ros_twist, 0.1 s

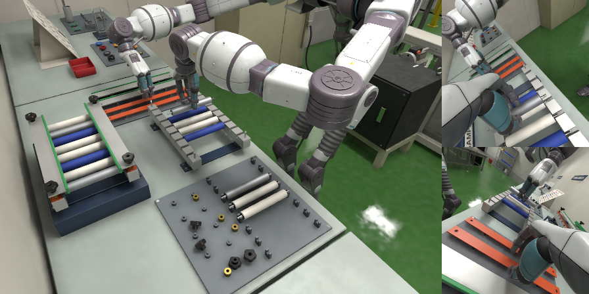R 706 -347 53, 1 4 -100, 0 100 4, 32, tips 22 32 153, 33 84 154, 9 85 154. L 629 -67 123, -1 29 -96, -1 96 29, 18, tips 21 -40 153, 34 -78 154, 9 -79 154. Base. Camera 1034 774 723, -40 -64 -66, -85 53 0

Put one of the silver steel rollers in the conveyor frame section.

right_twist: {linear: {x: 0.000, y: 0.000, z: 0.000}, angular: {x: 0.00, y: 0.00, z: 0.00}}
right_gripper: {position: 0.032}
right_thumb: {thumb_x: 0.000, thumb_y: 0.000, thumb_z: 0.000}
right_index: {index_x: 0.000, index_y: 0.000, index_z: 0.000}
right_middle: {middle_x: 0.000, middle_y: 0.000, middle_z: 0.000}
left_twist: {linear: {x: 0.001, y: -0.191, z: -0.032}, angular: {x: 0.00, y: 0.00, z: 0.00}}
left_gripper: {position: 0.003}
left_thumb: {thumb_x: 0.000, thumb_y: 0.000, thumb_z: 0.000}
left_index: {index_x: 0.000, index_y: 0.000, index_z: 0.000}
left_middle: {middle_x: 0.000, middle_y: 0.000, middle_z: 0.000}
cmd_vel: {linear: {x: 0.000, y: 0.000}, angular: {z: 0.00}}
